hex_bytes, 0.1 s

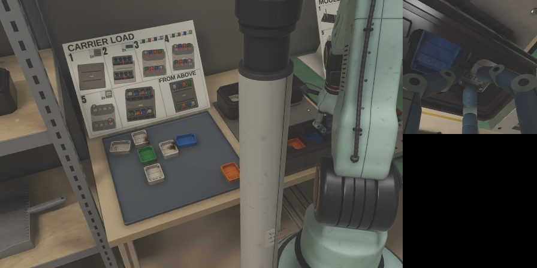R 364 674 768, 13 99 5, 92 -14 36, 19, tips 0 -17 147, 15 9 147, -15 9 146. Base. Camera 744, -2 67 75, 100 2 0

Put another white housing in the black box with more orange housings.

7FF79677D800800800DC6800800800800800800800800800800800800
